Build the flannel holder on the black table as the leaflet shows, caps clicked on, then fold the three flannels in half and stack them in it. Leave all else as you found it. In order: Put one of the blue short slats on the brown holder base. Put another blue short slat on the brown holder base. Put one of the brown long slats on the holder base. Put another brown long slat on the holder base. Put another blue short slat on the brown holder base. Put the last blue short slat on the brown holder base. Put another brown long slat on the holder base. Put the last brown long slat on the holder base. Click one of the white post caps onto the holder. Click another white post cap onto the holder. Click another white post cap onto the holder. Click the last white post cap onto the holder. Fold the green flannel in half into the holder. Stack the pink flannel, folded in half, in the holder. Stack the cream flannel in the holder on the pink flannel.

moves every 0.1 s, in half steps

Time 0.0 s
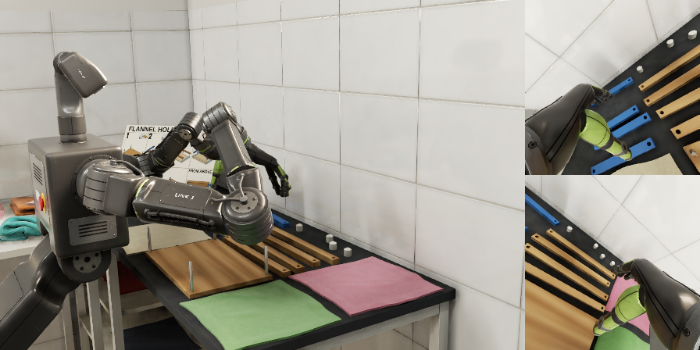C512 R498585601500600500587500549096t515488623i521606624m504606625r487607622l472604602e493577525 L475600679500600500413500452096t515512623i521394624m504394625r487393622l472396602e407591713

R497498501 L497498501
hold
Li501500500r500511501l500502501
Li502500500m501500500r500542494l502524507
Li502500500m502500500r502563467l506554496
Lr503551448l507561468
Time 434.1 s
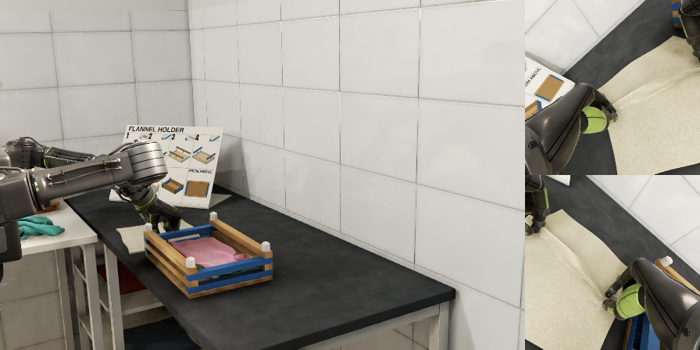C512 R431629652497600507584499554001t514528625i518545623m507545563r490543556l478542551e436557566 L410630694509600497407507463000t515447622i516436624m506456569r491459561l479460556e310574710

Lm500500497r499500497l500500498
Lm500500497l500499498
Lm500500497r500499497l500499498
Lm500500497l500499498
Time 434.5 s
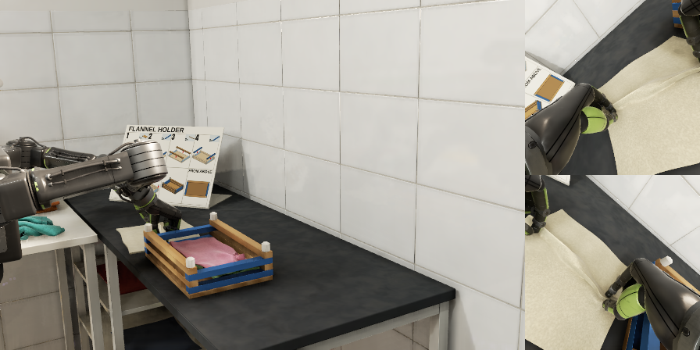C512 R431629652497600507584499554001t514528625i518545623m507545563r490543556l478542551e436557566 L410630694509600497407507463000t516447622i516436624m506455566r490459558l478459553e310574710

Lm500500497l500499498
Lm500500497r500499499
Ll500499499
L500500500m500500498r500499499
Lr500499499
L501500498
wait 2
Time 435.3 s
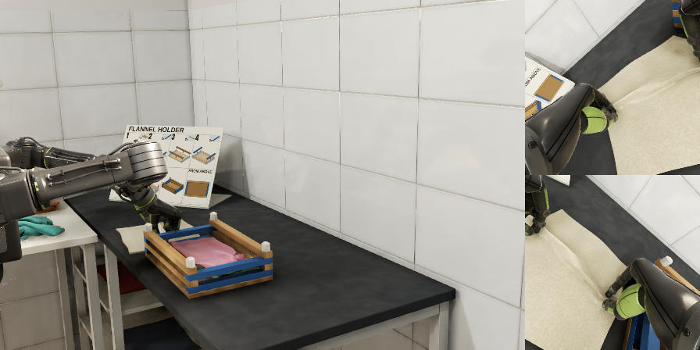C512 R431629652497600507584499554001t514528625i518545623m507545563r490543556l478542551e436557566 L410630695509600497407507463000t516447622i516436624m506455563r490457556l478458551e310574710

L498486499496500507500
L495476497494500513500
L498480496497500510500
hold
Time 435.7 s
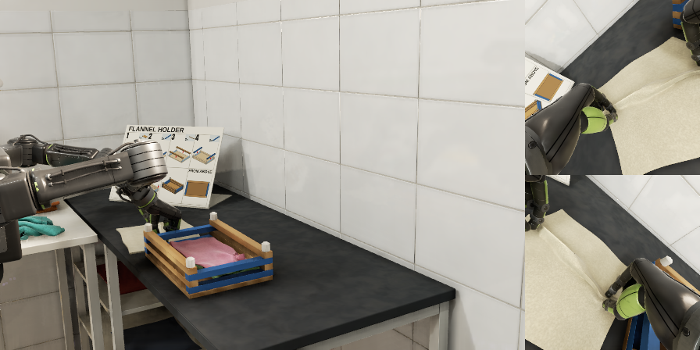C512 R431629652497600507584499554001t514528625i518545623m507545563r490543556l478542551e436557566 L409627694503600494407500462000t516447622i516436624m506455563r490457556l478458551e312573710

L499496497t500505502i499500501m500502511r500502510l501503509
Lt500507502
Lt499509502i499501501
Li500504500m500499503
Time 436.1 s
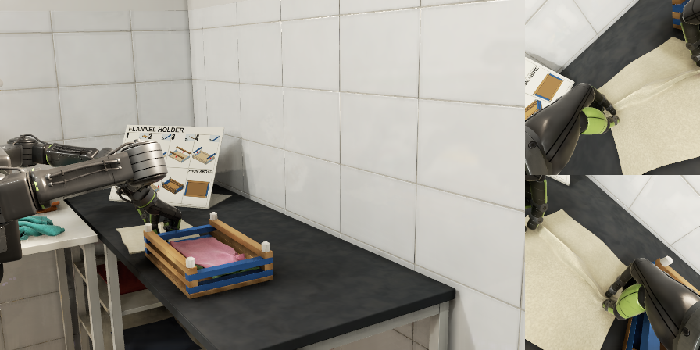C512 R431629652497600507584499554001t514528625i518545623m507545563r490543556l478542551e436557566 L409627694503600494407500462000t515455624i515436625m506457574r490459565l479461560e312572710

Li500505500
L496498495t500513500i500499500
L479496488t500526500i499485500
L463496480t500525500i499484500
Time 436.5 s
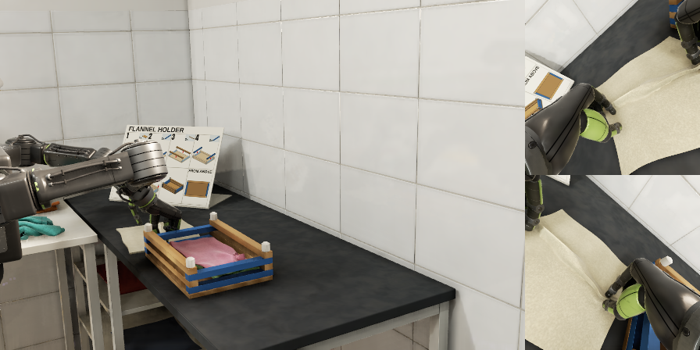C512 R431629652497600507584499554001t514528625i518545623m507545563r490543556l478542551e436557566 L406626693503600494407500462015t515473625i515431626m506456575r490459566l479461560e310572710

L458502477
L461510479
L476516486
L488518493
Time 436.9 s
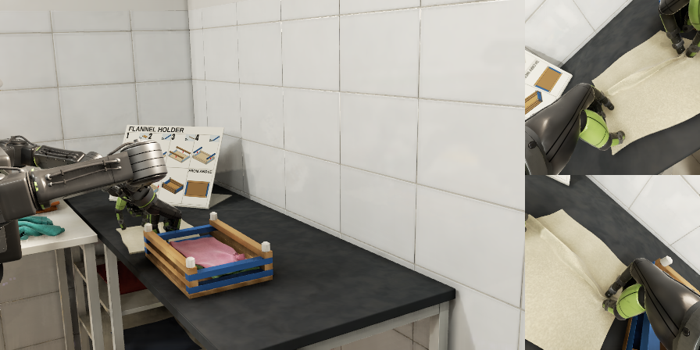C512 R431629652497600507584499554001t514528625i518545623m507545563r490543556l478542551e436557566 L399629689503600494407500462029t515484624i515423625m506456574r490459566l479461560e304573710

L489512491
L482504487
L477504484i501501500
L476504486
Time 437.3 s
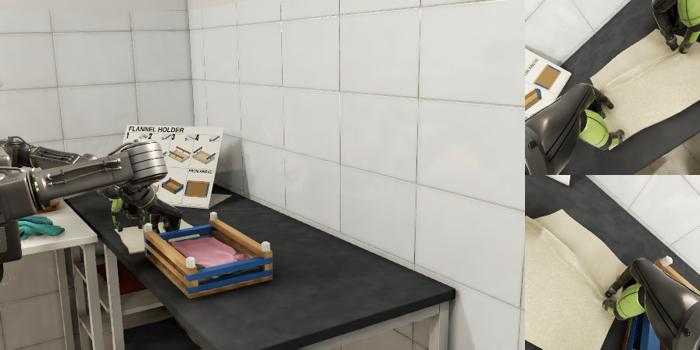C512 R431629652497600507584499554001t514528625i518545623m507545563r490543556l478542551e436557566 L396630687503600494407501462028t515481624i515420626m506456574r490459566l479461560e301573710

L479502488t501504501i501503500
L483500490i501504500
L490488494i501505500
L504478500t500505500
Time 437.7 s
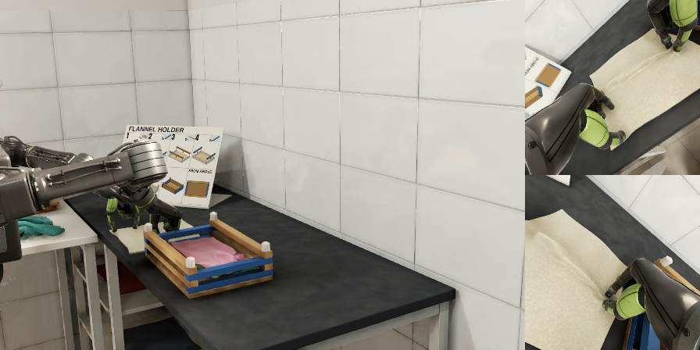C512 R431629652497600507584499554001t514528625i518545623m507545563r490543556l478542551e436557566 L393628686503600494407500462029t515484625i516424626m506456574r490459566l479461560e299573710

L539474517t500503500i500502500e530486504
L567482529t500499500i499499500e553494504
L575496534e559500503
L566508530
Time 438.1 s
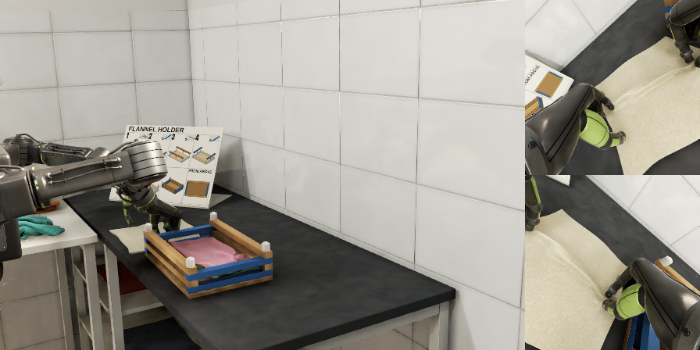C512 R431629652497600507584499554001t514528625i518545623m507545563r490543556l478542551e436557566 L406626692502600494407500463030t515484625i515423626m506456574r490459566l479461560e308572710

L538504518i500499500
hold
hold
hold
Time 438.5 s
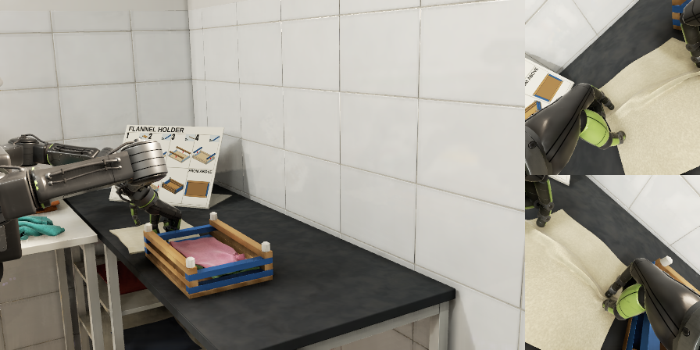C512 R431629652497600507584499554001t514528625i518545623m507545563r490543556l478542551e436557566 L409627694503600494407500463030t515484625i515423626m506456574r490459566l479461560e312572710

L507500504
L511502509501500498500
L509506505
L501512498
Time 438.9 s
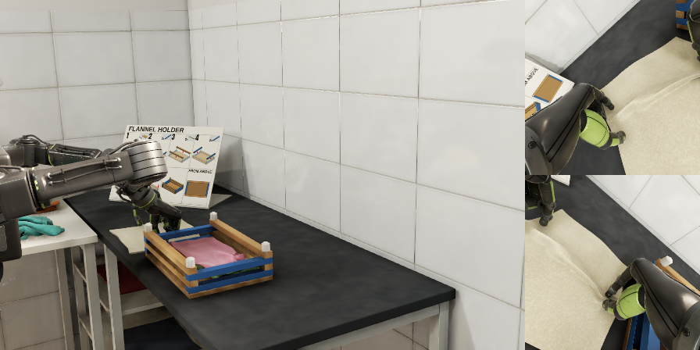C512 R431629652497600507584499554001t514528625i518545623m507545563r490543556l478542551e436557566 L411628695503600494407501463030t515484625i515423626m506456574r490459566l479461560e313573710

L499514497
L498512499
L500508500
Lt499499499
hold
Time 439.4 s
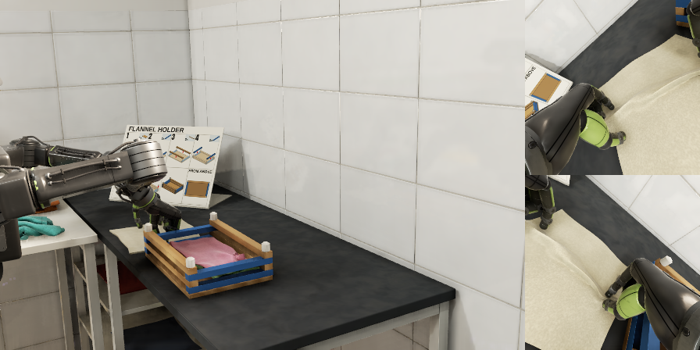C512 R431629652497600507584499554001t514528625i518545623m507545563r490543556l478542551e436557566 L411630695504600494407501463030t515485624i515423626m506456574r490459566l479461560e313574710

hold
Lt499495500i500505500
hold
Li500505500
Lt500499500i500506500
Li500506500
L498506499i500507500
Li500508499
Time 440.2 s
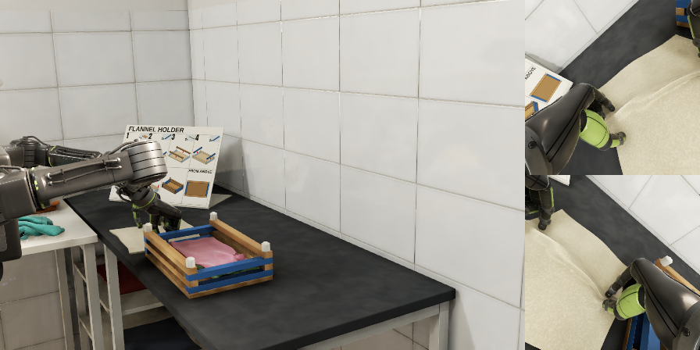C512 R431629652497600507584499554001t514528625i518545623m507545563r490543556l478542551e436557566 L411629695504600494407501463029t515486624i515427626m506456574r490459566l479461560e313574710

Li500509499
Lt500496500i501507499
Lt500491499i501509498m500500498r500500499l500500498
Lt500486498i502513496m500500497r500500497l501500497
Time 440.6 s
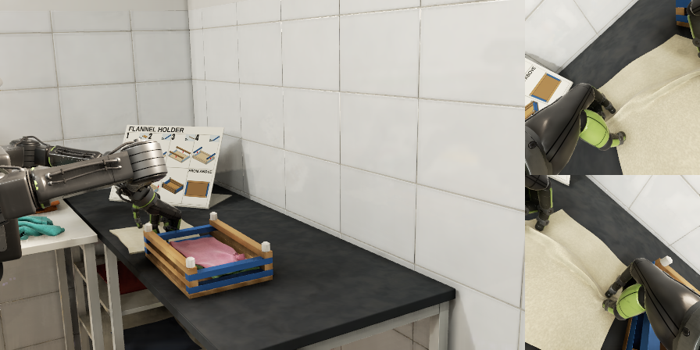C512 R431629652497600507584499554001t514528625i518545623m507545563r490543556l478542551e436557566 L411630695504600494407501463024t516484624i515434625m506456573r490459565l479461559e313574710

L498504499m500500497
Lt500487498i501508498m500500497r500500497l501499497
L500500500t500489499m500500497r500500497
Lt500492499i500503500m500500497l500500498
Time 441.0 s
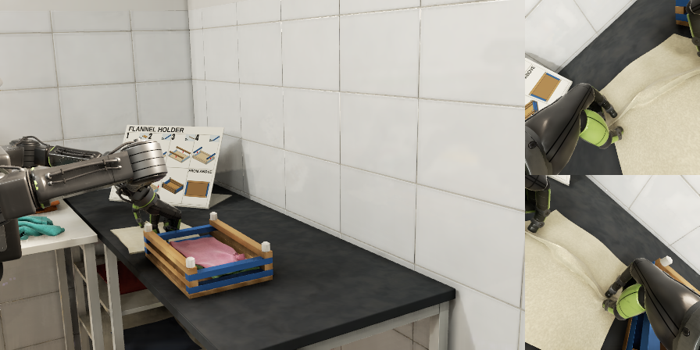C512 R431629652497600507584499554001t514528625i518545623m507545563r490543556l478542551e436557566 L411630695503600494407501463009t516475623i517444623m507456569r490459561l479460555e313574710

L501498498t500492499i500503500m500500497r500500497l500500498
Lt500493499i500504500m500500497l500500498
Lt500493499i500505499m500500497r500499497l500499498
Lt500493499i501505499m500500497l500499498
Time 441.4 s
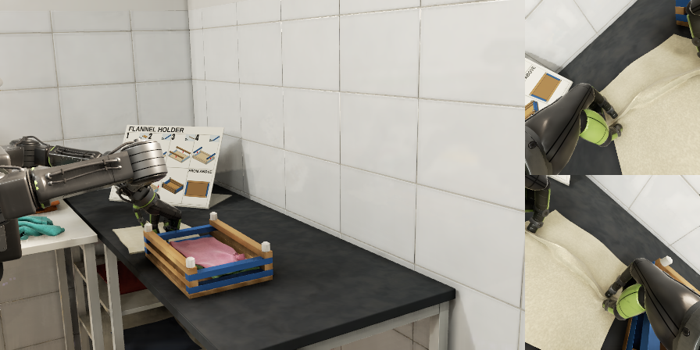C512 R431629652497600507584499554001t514528625i518545623m507545563r490543556l478542551e436557566 L411630695503600494407501463004t516470623i517446623m507456565r490459558l479460553e313574710

Lt500493499i501506499r500499498l500499498
Lt500493499m500499498
Lt500493498i501507498r499499499l500499499
Lt500492498i501508498
R505502496 L500500500t500492498r499499499
R505500496 Lt500492498r500499499
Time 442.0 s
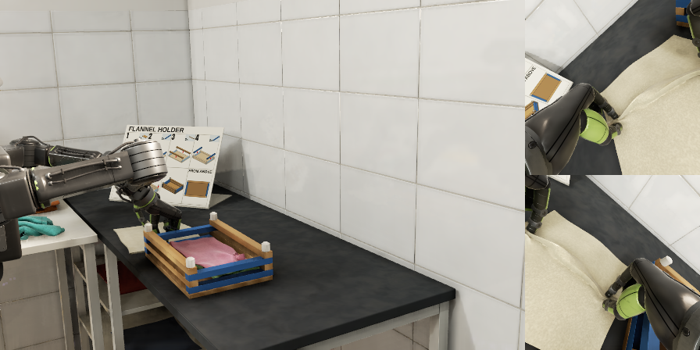C512 R431629652497600507584499554001t514528625i518545623m507545563r490543556l478542551e436557566 L411629696504600494407501463002t516469623i517448624m507455563r490458556l478458551e313574710

R505498496 L498498499t500491498i501508497
R503496495 L498496499
R502490497 L498490499
R501484498 L498484496t500491498
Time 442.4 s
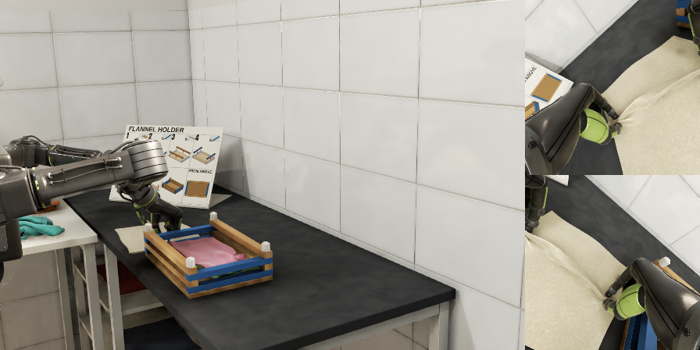C512 R432628652497600507584499554001t514529625i518545624m507545563r490543556l478542551e436557566 L411628696503600494407501463001t516468624i517449624m507455563r490457556l478458551e313573710

R501478498 L496478495i501508497
R503474499 L496474495t500491498
R502470501 L498470496i501509497
R502468501 L498466496t500490497
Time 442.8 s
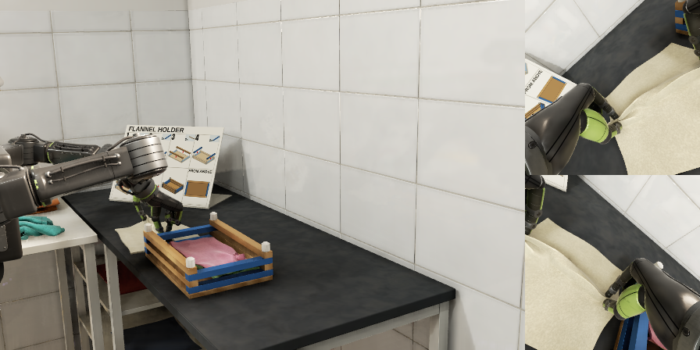C512 R432623652498600507584498554001t514529625i518545624m507545563r490543556l478542551e436554565 L410623695503600494407501463001t516468624i517449625m507455563r490457556l478458551e312572710

R502474501 L499472497i502510497
L499486497
hold
Lt500489497i501510496
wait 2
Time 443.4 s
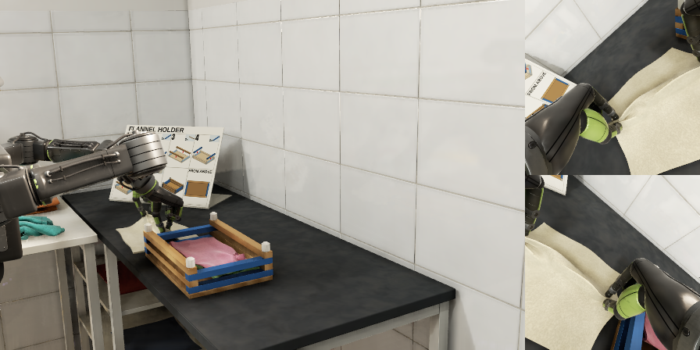C512 R432621653498600507584498554001t514529625i518545624m507545563r490543556l478542551e436552565 L410621695503600494407501463001t516468624i517449625m507455563r490457556l478458551e312571710

hold
R498496499
L498496496
hold
R499498497
hold
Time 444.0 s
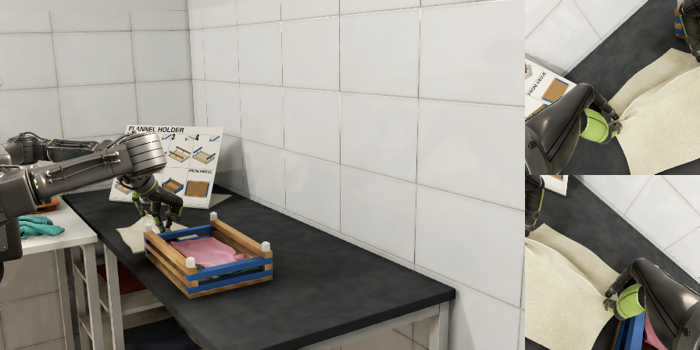C512 R432620653498600507584498554001t514529625i518545624m507545563r490543556l478542551e436552565 L410621695503600494407501463001t516468624i517449625m507455563r490457556l478458551e312571710

R499494497 L499494497
R497482498499500502500 L498482499
R497466498 L496468500499500502500
R494456499 L492458498
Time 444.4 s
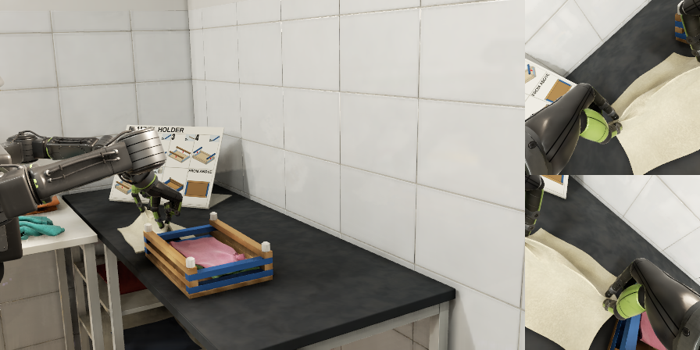C512 R432616653497600506584499554001t514529625i518545624m507545563r490543556l478542551e435550565 L410616695503600494407500462001t516468624i517449625m507455563r490457556l478458551e312570710

R492452498499500502500 L490452497499500502500
R489448496 L487446494
R484442492499500502500e497486498 L484442492e491476499
R475440487e491464492 L475440487499500502500
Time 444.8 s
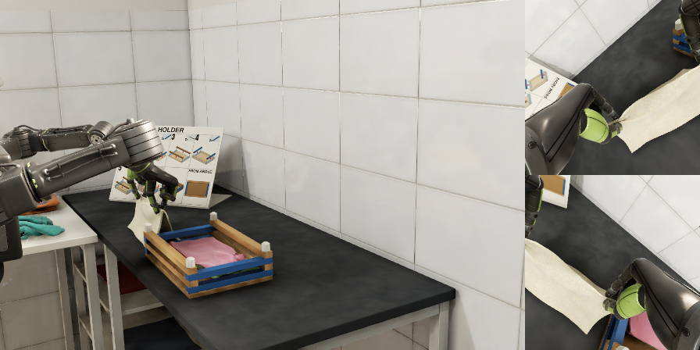C512 R429605652496600505584501554001t514529625i518545624m507545563r490543556l478542551e435546564 L407605694502600493407500463001t516468624i517449625m507455563r490457556l478458551e310566710

R466440482501500503500 L464440483
R458444477 L452446476501500503500
R449456469498500503500 L444452469
R440466457 L438464456498500503500
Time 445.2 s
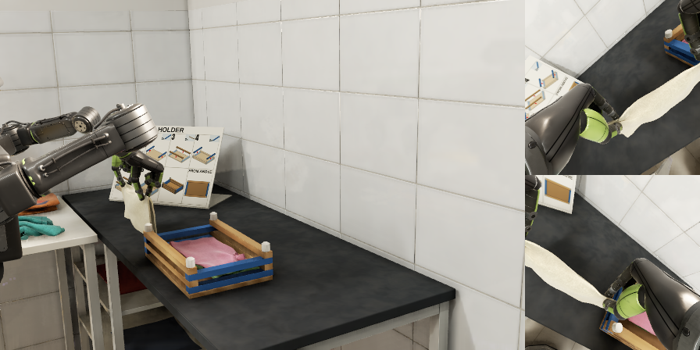C512 R419594647494600505584502554001t514529625i518545624m507545563r490543556l478542551e432537561 L396594689501600493407499462001t516468624i517449625m507455563r490457556l478458551e304562710

R436474443 L438474444
R452482432499500502500 L453482430
R478490421 L476490420
R505496414498500503500 L506494413498500503500e557478502
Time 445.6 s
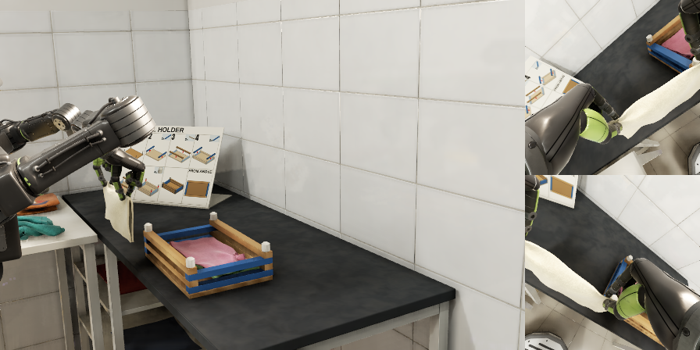C512 R411591632494600505584503553001t514529625i518545624m507545563r490543556l478542551e433533552 L388591673500600492407497462001t516468624i517450625m507455563r490457556l478458551e302561710

R526500411 L527496409e585470498
R538500411 L536498410
R538500413 L537500415
R539500416e498516398 L539498416
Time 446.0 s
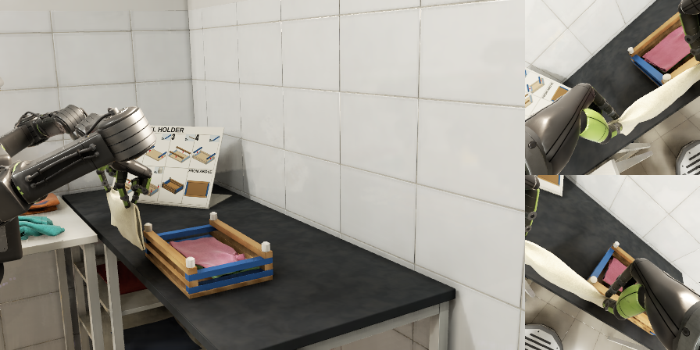C512 R419591613492600504584504553001t514529625i518545624m507545563r490543556l478542551e436536531 L396591655499600492408496462001t516468624i517450625m507455563r490457556l478458551e322555708

R540500419 L541500417
R539498421 L540500419
R540500422 L539502421
R538500425 L537502424
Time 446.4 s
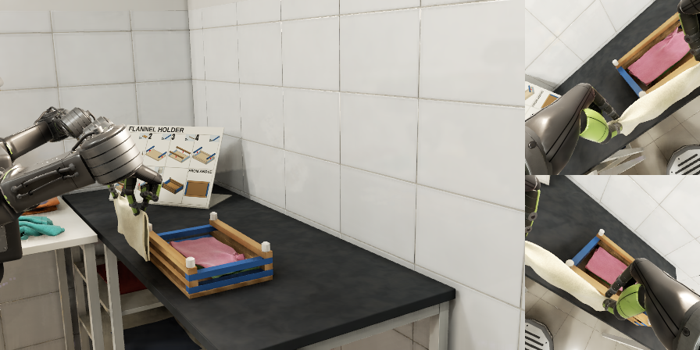C512 R429592596492600504584504554001t514529625i518545624m507545563r490543556l478542551e434542509 L405592637499600492408496462001t516468624i517450625m507455563r490457556l478458551e344551701

R535502430 L535502430e575482449
R534502436 L534500436e565484450
R532502440 L532500440e559488449
R530502446 L530502446
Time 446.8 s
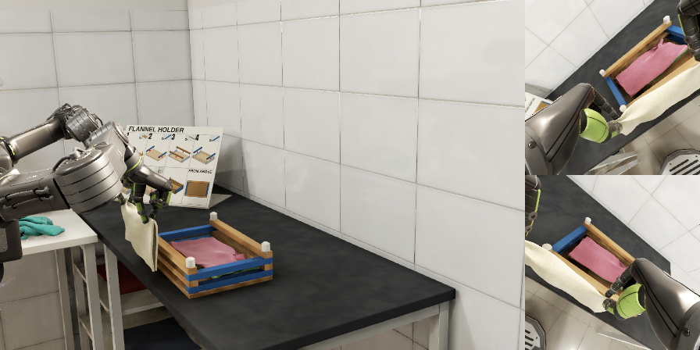C512 R436593582492600504584504554001t514529625i518545624m507545563r490543556l478542551e427550492 L413593623499600492408496462001t516468624i517450625m507455563r490457556l478458551e359548690

R528500449 L527502451
R525500454 L524502456
R521500461 L523502462
R518500466 L520500467
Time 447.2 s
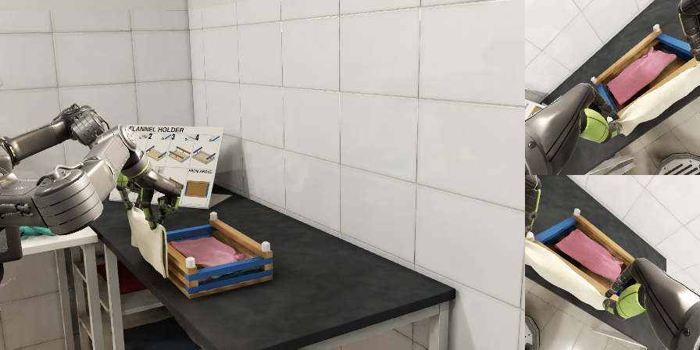C512 R442593572492600504584504554001t514529625i518545624m507545563r490543556l478542551e421556482 L419593614499600492408496462001t516468624i517450625m507455563r490457556l478458551e368547682

R515500474 L514500473
R508498486 L507500485
R500498496
hold
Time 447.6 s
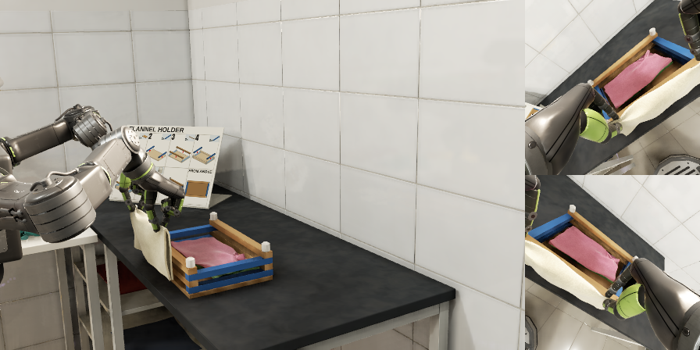C512 R444593569492600504584504554001t514529625i518545624m507545563r490543556l478542551e419558479 L421594611499600492408496462001t516468624i517450625m507455563r490457556l478458551e371547678

hold
hold
hold
R496498502 L496498502
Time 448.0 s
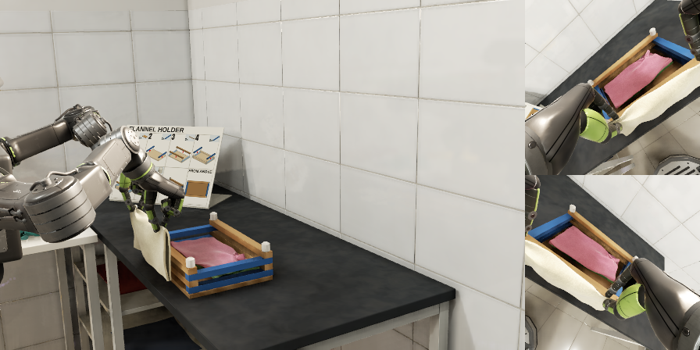C512 R444593569492600504584504553001t514529625i518545624m507545563r490543556l478542551e419558479 L421594611499600492408496462001t516468624i517450625m507455563r490457556l478458551e371547678

R497496505 L495498504
hold
hold
hold
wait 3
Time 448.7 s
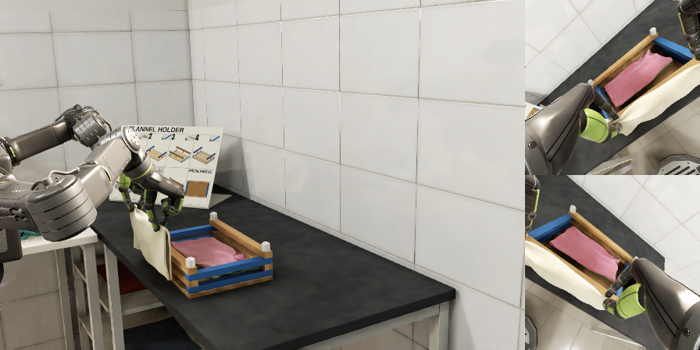C512 R444593570492600504584504553001t514529625i518545624m507545563r490543556l478542551e419558479 L421594612499600492408496462001t516468624i517450625m507455563r490457556l478458551e370548679

R509502505 L514500508
R521506512 L527504517
R529506518501500498500 L531508519501500498500
R531506519e512492514 L531508519
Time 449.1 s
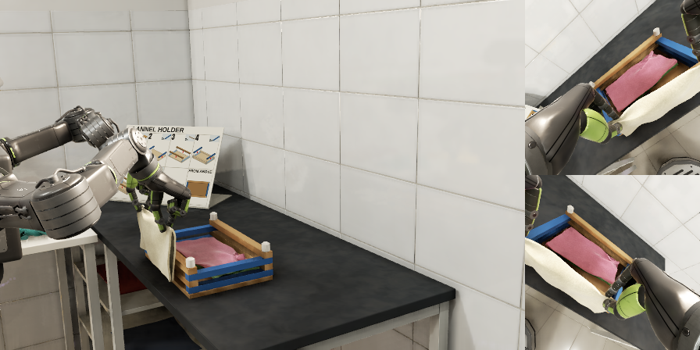C512 R448595572493600504584504553001t514529625i518545624m507545563r490543556l478542551e421557481 L426595614499600492408496462001t516468624i517450625m507455563r490457556l478458551e370549679

R529506518502500497500e511492513 L531506519502500497500
R529504518e512494514 L529506518
R529504518502500497500e512496514 L529506518502500497500
R531502519501500494500 L533506520501500494500
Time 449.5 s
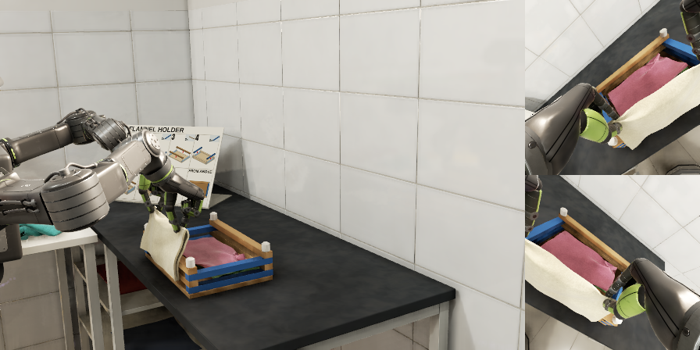C512 R456596576494600505584502554001t514529625i518545624m507545563r490543556l478542551e424556485 L433597618501600494408498462001t516468624i517450625m507455563r490457556l478458551e371551679

R531504519502500492500 L531504519502500492500
R532506521504500493500 L531504519504500493500
R528510519505500491500 L530510516504500493500e504506498
R527514517503500490500 L530516516503500490500e504508498
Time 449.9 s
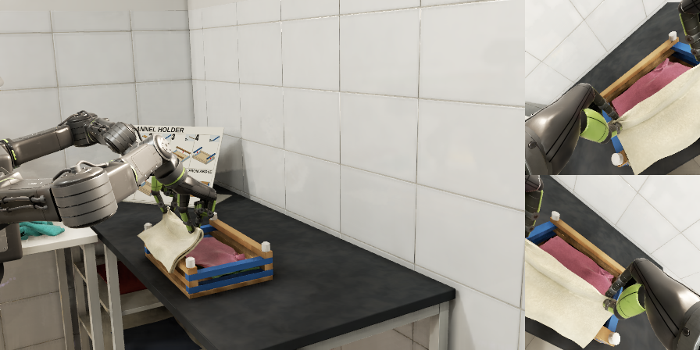C512 R463598580499600508584496554001t514529625i518545624m507545563r490543556l478542551e426556488 L441599622505600496407503462001t516468624i517449625m507455563r490457556l478458551e371553679

R526518515504500489500 L527520517504500489500e502510501
R524522514506500490500 L523522516504500489500
R521524512506500490500 L520524514504500489500t501488497
R519526511506500487500 L518528513506500487500
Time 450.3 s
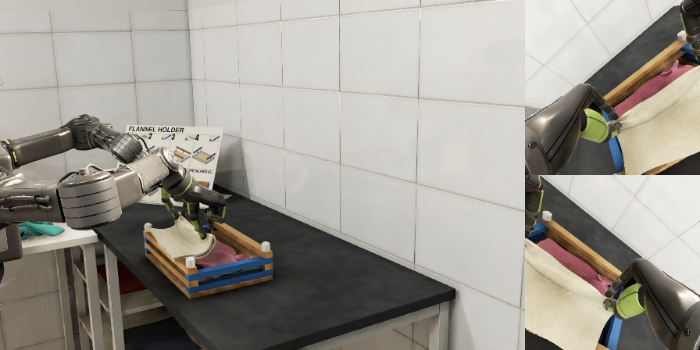C512 R469603584506599512584488553001t514530625i518546624m507545563r490543556l478542551e428558490 L447604626513599499408512463000t516467624i517449625m507455563r490457556l478458551e372555680

R519526511506500487500 L516530512506500487500
R516528512507500488500 L514530511506500487500i502511496
R514528511506500490500 L515528509506500490500
R515526509504500489500 L515526509506500490500i502512496
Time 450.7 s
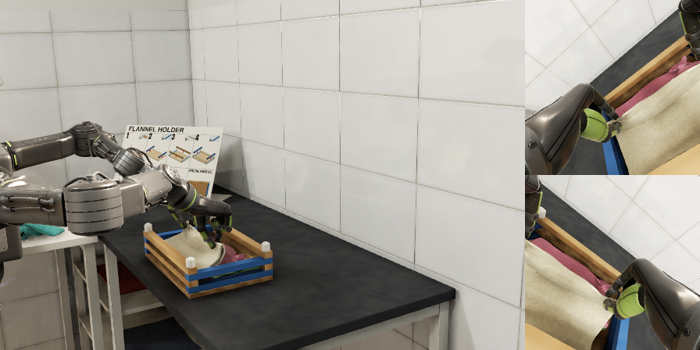C512 R474610586515598516582479553000t514530624i518546624m507545563r490543556l478542551e429561491 L451611628521598504409521464000t515467624i517449625m507455563r490457556l478458551e372560680

R517522510504500489500 L517524510504500489500
R518520513506500490500 L519522511504500489500t501488497
R518518513506500490500 L518518513504500489500i502512495e506514494
R519516511504500489500 L518516513504500489500t501487496e503510495
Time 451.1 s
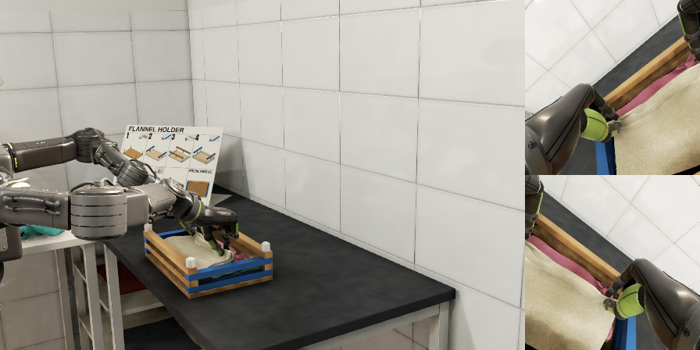C512 R478615589522595520580471552000t514530624i518546624m507545563r490543556l478542551e430564492 L456616631529595508411530465000t515467625i517449625m507455563r490457556l478458551e373564679

R520512510504502489500e507512511 L519512511504500489500
R517510510505502491500 L516512512505500491500
R518502513505500491500 L516502512502500492500
R517510510501500494500 L516510512503500495500
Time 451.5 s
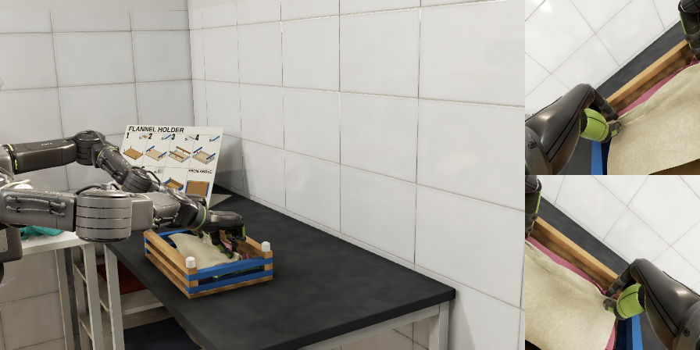C512 R483618591529593523578464550000t514530624i518546624m507545563r490543556l478542551e432566495 L460618633535593511414537466000t515466624i517448626m507455563r490457556l478458551e374566678

R515506509501500494500 L517508510503500495500
R514504508503500495500 L514506508503500495500
L506502506
hold
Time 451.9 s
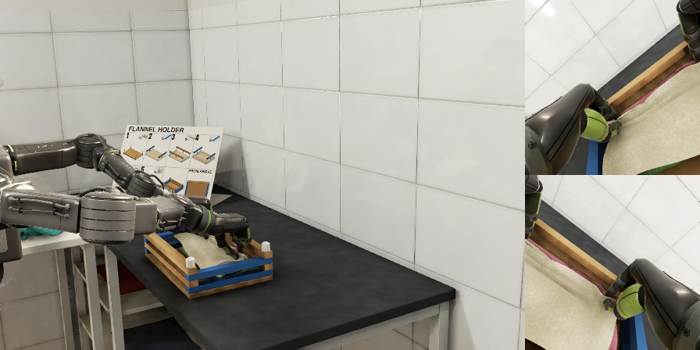C512 R486619593531592525577461550000t514530624i518546624m507545563r490543556l478542551e433567496 L463620635538592512415540467000t515466624i517448626m507455563r490457556l478458551e374568678

L500500504
hold
hold
R501498498 L500500500
R503498495 L502500497
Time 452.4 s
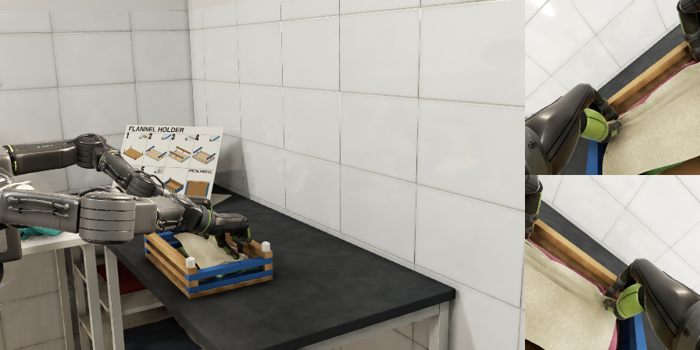C512 R486619593531592525577460550000t514530624i518546624m507545563r490543556l478542551e433567496 L464620635538592513415540467000t515466624i517448626m507455563r490457556l478458551e374568678

R505498491 L504500493
R505500491 L505502491
R504498493 L503502490
R501498494 L501502494
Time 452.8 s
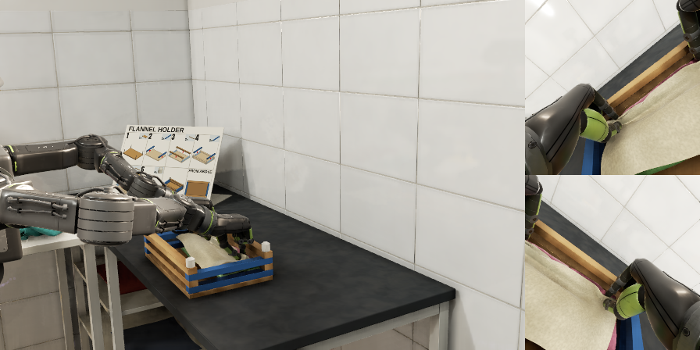C512 R487619591531592525577460550000t514530624i518546624m507545563r490543556l478542551e432567495 L465620633538592513415540466000t515466624i517448626m507455563r490457556l478458551e376568676

R500498496 L499500497
L498500499
hold
hold
R495500497t502512497i501492497m500500501l500500501 L492500498t501490497i502511496m500500501r500500501
